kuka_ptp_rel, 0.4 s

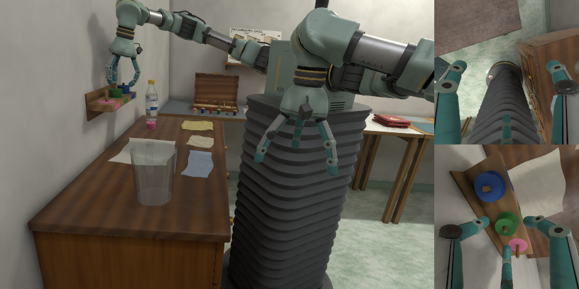R joints 114 43 -108 74 -114 105 76, 608 -347 416, 17 -7 -98, -17 98 -9, 68, tips 0 -42 147, 36 20 146, -36 21 147. L joints 93 68 -77 128 -124 127 2, 364 318 355, 0 0 -100, 97 -26 -1, 142, tips 0 82 147, 71 -41 147, -71 -41 147. Torso joints 396. Base. Camera 776 696 565, -47 -81 -35, -88 47 7

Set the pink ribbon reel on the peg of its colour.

R: PTP_REL {A1 3.17, A2 14.60, A3 -1.30, A4 19.91, A5 -4.97, A6 1.88, A7 11.06}
R: GRIP(71.1)
L: PTP_REL {A1 -0.04, A2 -0.05, A3 -0.07, A4 -0.21, A5 -0.04, A6 -0.04, A7 -0.14}
